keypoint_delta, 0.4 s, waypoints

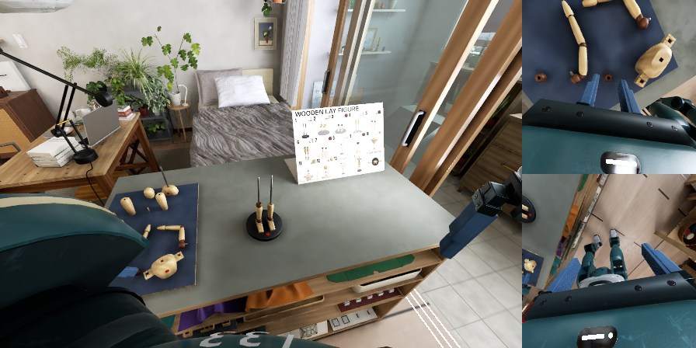R 268 207 99, 0 100 0, 86 0 -52, 110. L -345 511 258, 21 90 37, 86 1 -51, 35. Base. Head 31 38. Camera 570, 0 62 78, 100 0 0

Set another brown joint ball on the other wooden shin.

R500500500 L508534511501500500501500500 B500500500
